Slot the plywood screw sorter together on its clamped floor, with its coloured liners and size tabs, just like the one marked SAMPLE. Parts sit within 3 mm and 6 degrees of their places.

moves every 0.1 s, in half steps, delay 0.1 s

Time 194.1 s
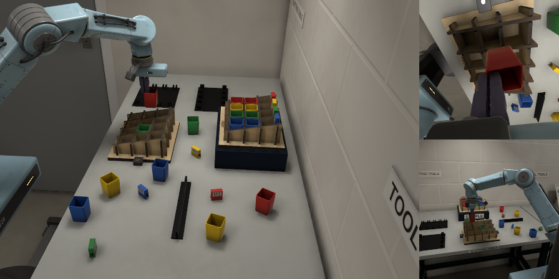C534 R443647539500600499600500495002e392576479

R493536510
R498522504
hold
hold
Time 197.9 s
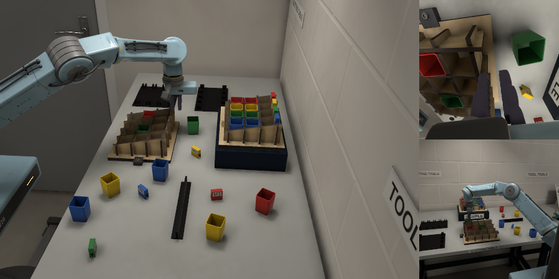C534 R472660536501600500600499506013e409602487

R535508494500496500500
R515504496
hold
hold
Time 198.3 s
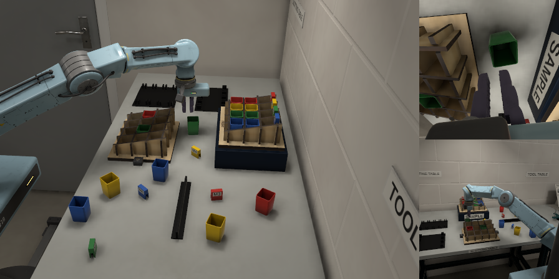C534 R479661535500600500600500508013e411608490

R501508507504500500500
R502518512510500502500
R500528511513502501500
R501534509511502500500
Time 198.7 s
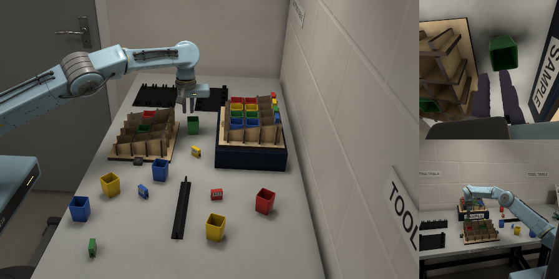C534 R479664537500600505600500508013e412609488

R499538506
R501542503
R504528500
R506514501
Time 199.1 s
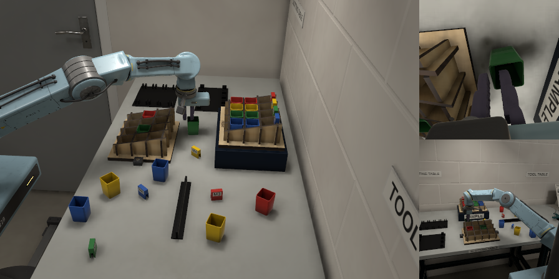C534 R479672538500600508600500507013e413612487

hold
R502502501
hold
hold
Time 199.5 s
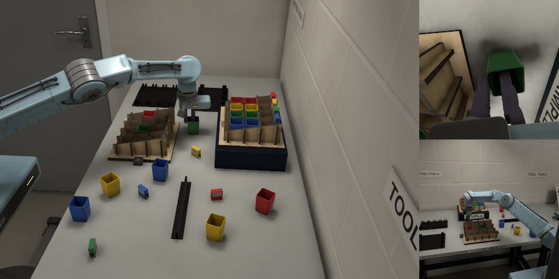C534 R480673538500600508600500507013e414613487

R500500500500500500487
hold
hold
hold
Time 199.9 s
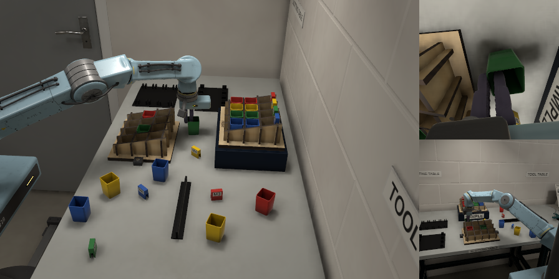C534 R480673538500600508600500507003e414613487

hold
hold
R498498499
R498484499
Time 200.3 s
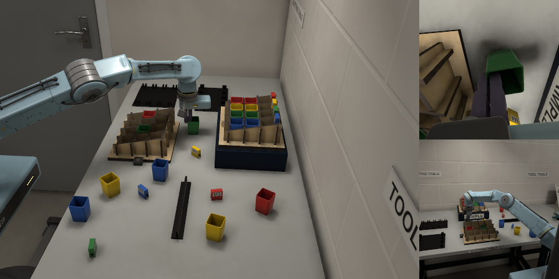C534 R480673538500600508600499507002e414612487

R500464500
R498438499
R493422497
R479420493500502500500e484452482
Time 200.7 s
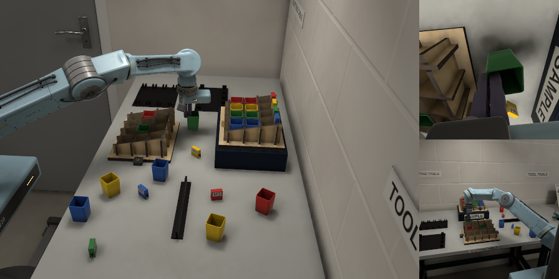C534 R479663538500600508600500507002e411608488

R464432487500504500500e480434465
R448448480500504500500
R434464476500504500500
R423478471499506502500
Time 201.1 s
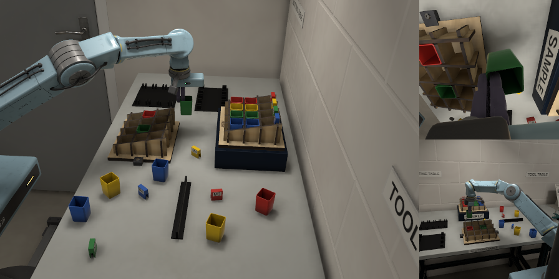C534 R470650534500600508600499505002e405591478

R414486467499506502500
R404488465500506500500
R398488463500508500500
R397492462499508502500
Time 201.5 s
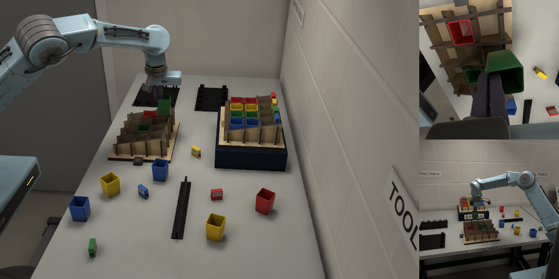C534 R451646527501600508600499500002e392573466

R406500466499506502500
R423514471500506500500
R441530479
R460540487499502502500
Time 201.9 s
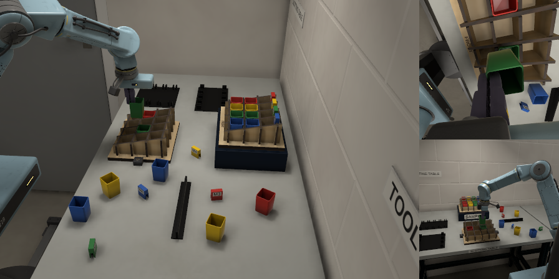C534 R432648520502600508600499495002e381563460

R481540494499502502500
R493534497
R498518499
hold
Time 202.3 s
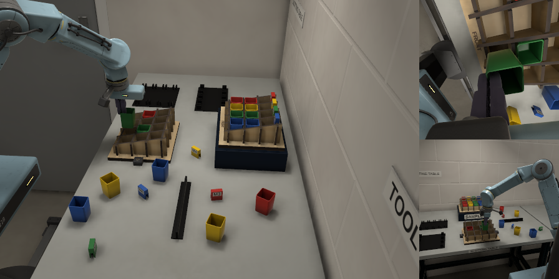C534 R428656518501600508600500494002e382564461

hold
hold
R500510500501500498500
R500520500500500496500
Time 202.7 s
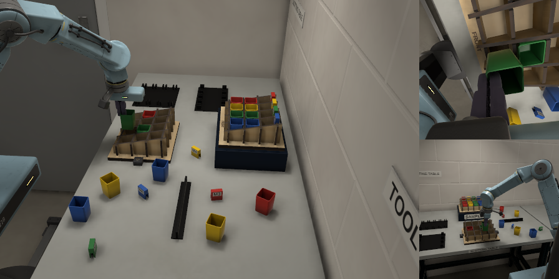C534 R428656518501600508600499494002e382564461

R502528501
R500532500
R500534500
R500532500
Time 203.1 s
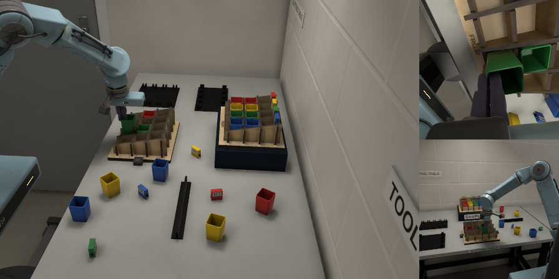C534 R428663518503600507600498494002e385566462

R500528500
R500524500
R498520499
R500516500
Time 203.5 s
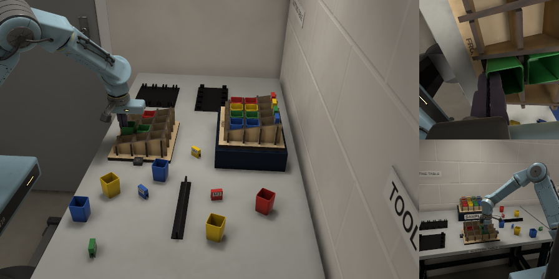C534 R428669518503600507600498494002e388568463

R500508500
hold
hold
hold
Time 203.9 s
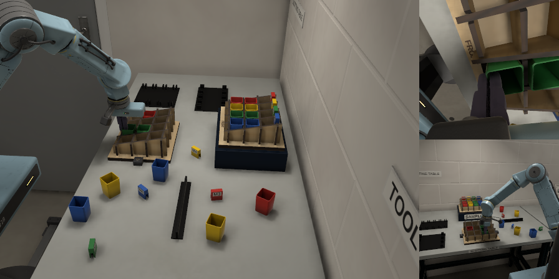C534 R428670518503600508600498494002e388568464

R500500500500500500510
R500500500500500500507
hold
hold
R500492500
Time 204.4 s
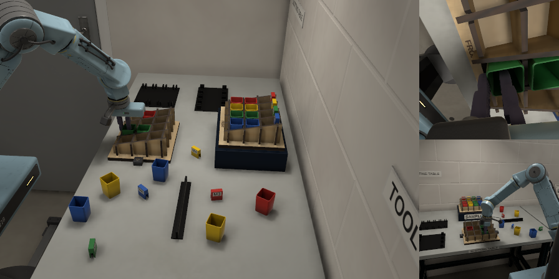C534 R428670518503600508600498494013e388568464

R498474499e491492490
R494460493
R494450484
R493456466497500501500
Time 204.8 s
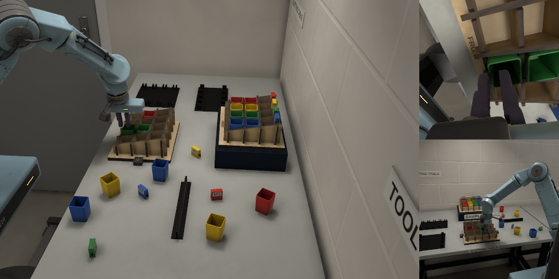C534 R427664517503600507600497494013e384565460

R489470445
R484486421
R478496399497500501500
R477502388
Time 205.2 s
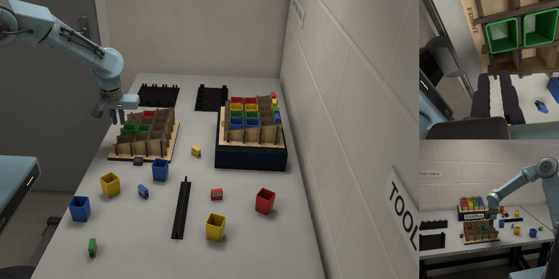C534 R424658503503600506600498494013e375559452

R476502385497500501500
R475502382497500501500
R475502382497500501500
R476504383497500503500
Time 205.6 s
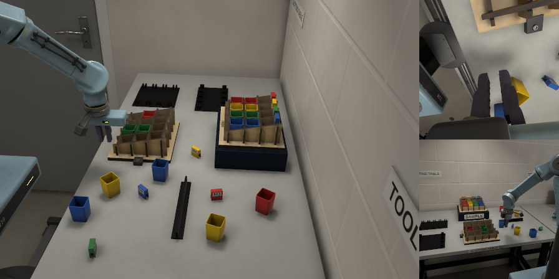C534 R419659478502600504600498494013e364554442

R476504383
R475502382497500501500
R474502384496500500500
R478504390
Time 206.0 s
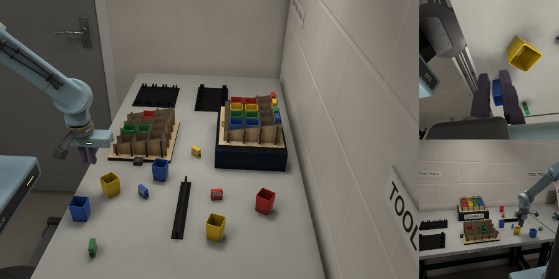C534 R414659452501600502600499494013e355552434

R481502403497500501500
R483502423497500501500e481500472
R489502445497500501500
R495502467
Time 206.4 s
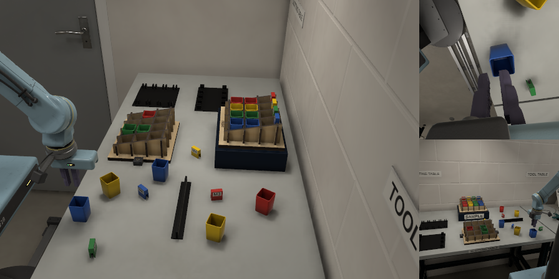C534 R410660432501600501600499494013e351552429

R497500488
hold
hold
hold
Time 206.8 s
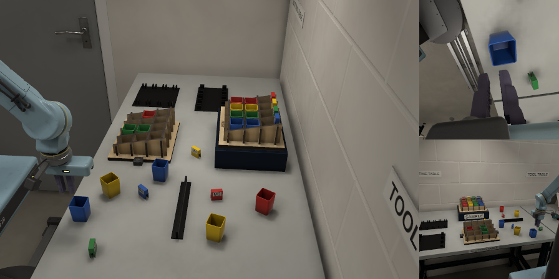C534 R409660429500600500600500494013e351552428

R502510505
R502524510
R500534511500502500500
R501540509
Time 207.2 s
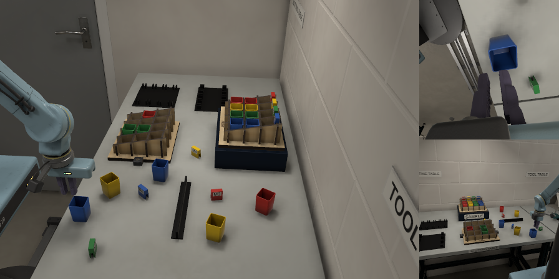C534 R409664431500600500600500494013e354553427

R502540505
R501536503
R502524501
R506512501
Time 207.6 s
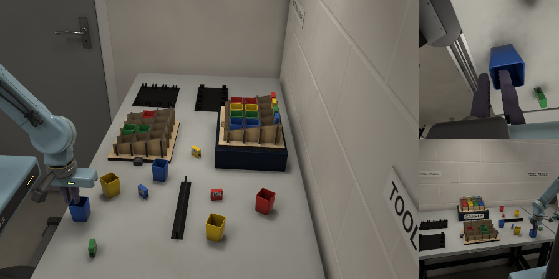C534 R410672432500600500600500493013e360556424

hold
hold
hold
R501500498500500500487
hold
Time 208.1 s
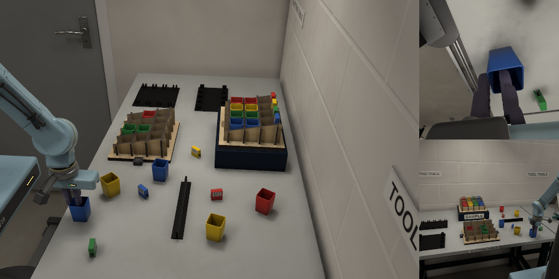C534 R410672432501600500600499493013e361557424

hold
hold
hold
hold
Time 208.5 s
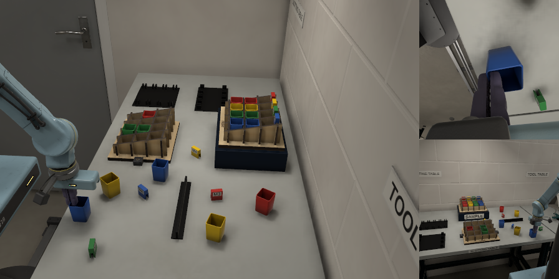C534 R411672431501600500600499493002e361557424

R500490500
R499470502
R503448508
R507434518
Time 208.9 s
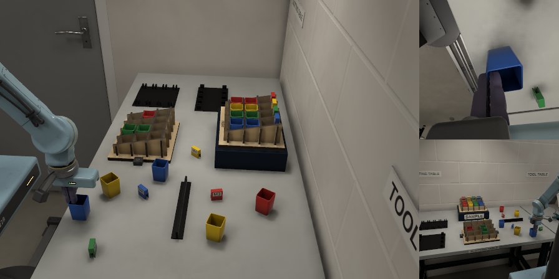C534 R410668432501600500600499493002e357554427

R516436538
R525450563
R536466588
R543480608
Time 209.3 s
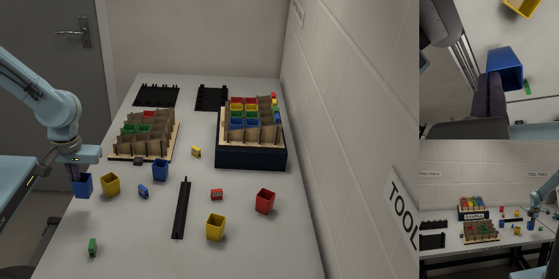C534 R415656442501600500600499493002e354551434

R546486616
R547486618
R548484621
R548484621
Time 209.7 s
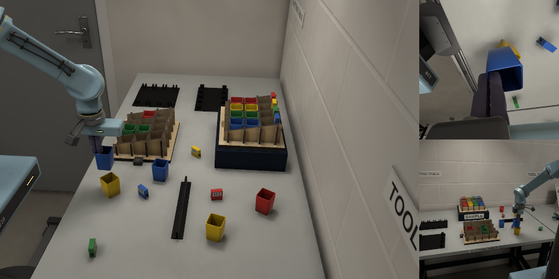C534 R425652468500600500600500493002e366555441

R548486621500498500500e567530536
R547486618
R543492603
R534502589
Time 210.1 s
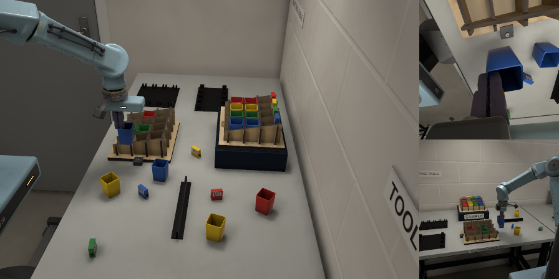C534 R435649494500600500600500494002e379561450

R524514560
R514524534
R505524513
hold
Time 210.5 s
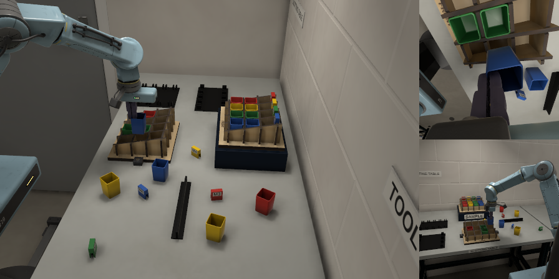C534 R439652506500600500600500494002e386566456

hold
hold
hold
R500508500499500497500
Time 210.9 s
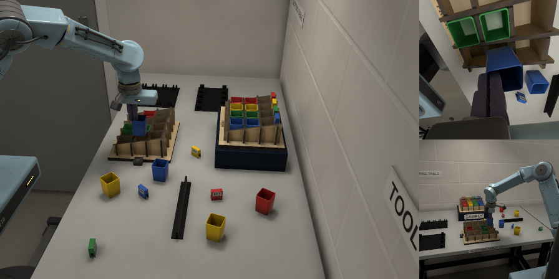C534 R439653506500600500600500494002e386566456

R499516497500500496500
R499526497
R501530498
R500532500
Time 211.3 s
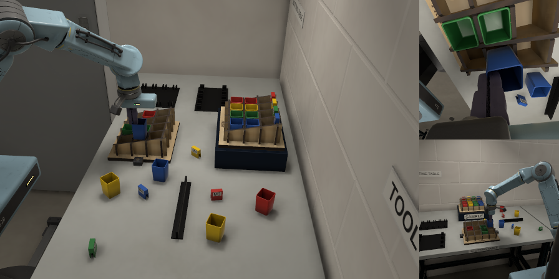C534 R439658505502600500600498494002e387567456

R498532499
R500532500
R500532500
R500526500
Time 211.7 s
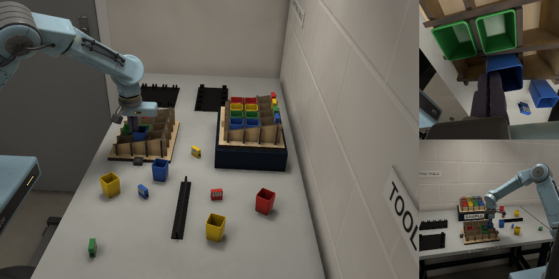C534 R439665505502600500600498494002e390570457

R500522500
R500518500
R500514500
R500508500
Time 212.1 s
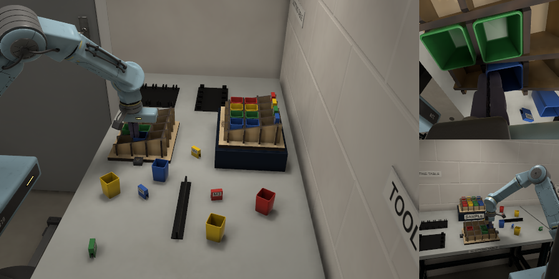C534 R439669505502600500600498494002e392571457

hold
hold
R500500500
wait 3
R500500500500500500510
R500500500500500500507
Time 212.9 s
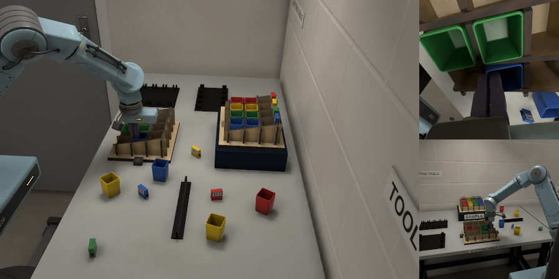C534 R439669505502600500600498494003e392571457

hold
hold
R500496500
R497482501
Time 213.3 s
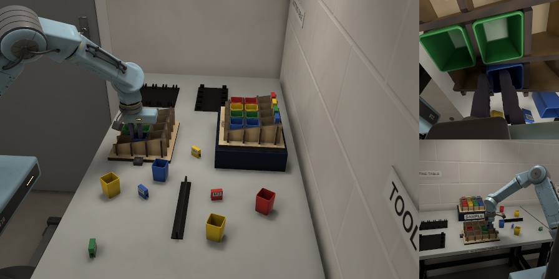C534 R439669505502600500600498494013e392571457

R499468497
R506464487500502500500
R515468471500504500500
R527480448499508502500
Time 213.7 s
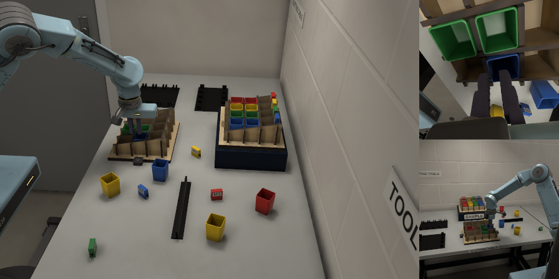C534 R440663504503600500600497493013e389568455

R539490430499510502500
R549500412501512503500
R549502408501514503500
R547502411499514502500
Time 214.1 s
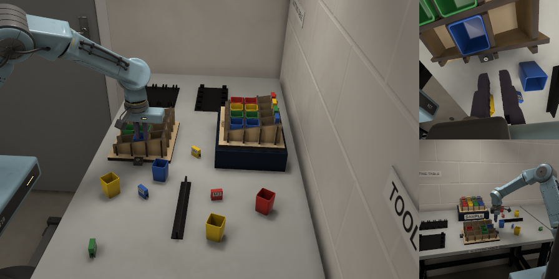C534 R449661487501600500599499485013e390570447

R540502428500510500500
R528502451500506500500
R515500470500504500500
R507500488
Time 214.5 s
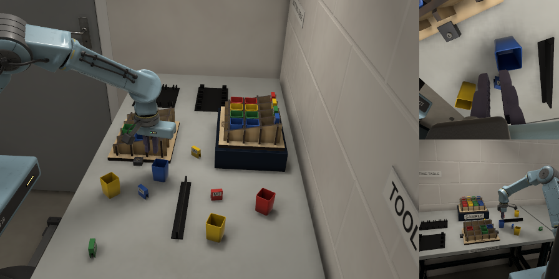C534 R456661474500600500598500478013e392572441

hold
hold
hold
R500510504
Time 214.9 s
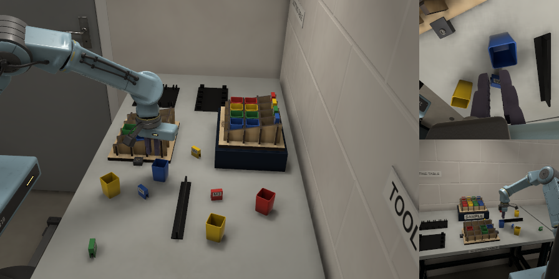C534 R457661473500600500598500478013e392572441

R501520507
R503530508
R501534507
R502540505500498500500
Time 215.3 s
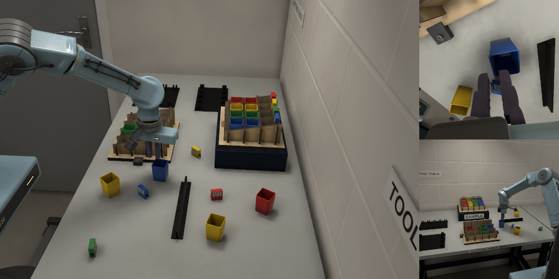C534 R457667474500600500598500478013e395575442

R501540503
R504528500
R505514498
hold
